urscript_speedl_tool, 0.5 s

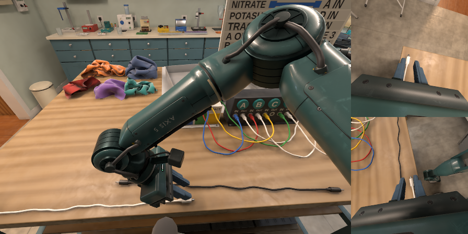R 23 378 188, 64 77 4, 7 0 -100, 22. L -570 381 153, -49 87 -3, -6 0 100, 22. Base. Camera 1299, 0 62 78, 100 0 0

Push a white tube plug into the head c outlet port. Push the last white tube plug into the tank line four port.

speedl(in_tool([-0.004, 0.002, 0.002, -0.01, 0.00, 0.01]), a=5) # right
rq_move(204) # right
speedl(in_tool([0.004, -0.003, 0.009, 0.00, 0.02, 0.01]), a=5) # left
rq_move(204) # left
set_base([0.000, 0.000, 0.000])
